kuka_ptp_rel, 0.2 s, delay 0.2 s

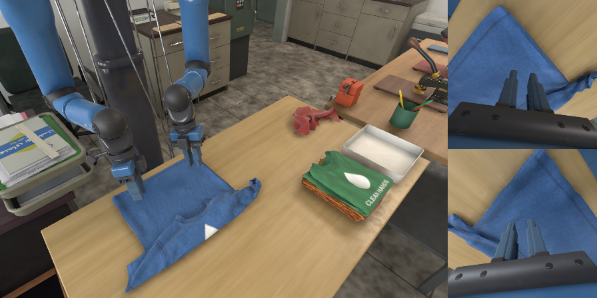R joints -11 -20 125 -2 -92 -48, 354 -170 65, 22 1 -97, -84 52 -19, 20. L joints -43 -10 117 -10 -98 -9, 341 27 64, 23 3 -97, 74 64 20, 20. Torso joints 724. Base. Camera 872 -259 650, -59 45 -66, 60 80 0

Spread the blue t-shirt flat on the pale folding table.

R: PTP_REL {A1 -0.73, A2 1.72, A3 -1.46, A4 0.47, A5 1.59, A6 -7.03}
R: GRIP(24.9)
L: PTP_REL {A1 0.93, A2 1.59, A3 -1.64, A4 -0.51, A5 1.89, A6 -8.79}
L: GRIP(27.0)
